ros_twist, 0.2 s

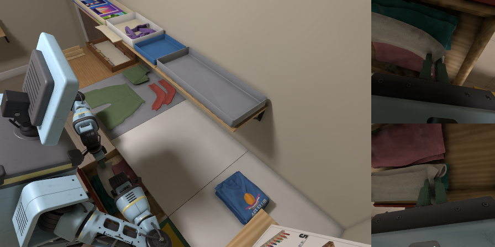R 262 -153 776, -2 21 -98, 1 -98 -21, 10. L 262 61 778, -2 -21 -98, 0 98 -21, 8. Base. Camera 201 -669 1831, 44 49 -75, 77 -64 3

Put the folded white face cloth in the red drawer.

right_twist: {linear: {x: -0.008, y: 0.001, z: -0.021}, angular: {x: -0.01, y: -0.08, z: -0.04}}
right_gripper: {position: 0.006}
left_twist: {linear: {x: -0.002, y: -0.001, z: -0.021}, angular: {x: 0.04, y: -0.09, z: 0.01}}
left_gripper: {position: 0.007}
cmd_vel: {linear: {x: 0.000, y: 0.000}, angular: {z: 0.00}}
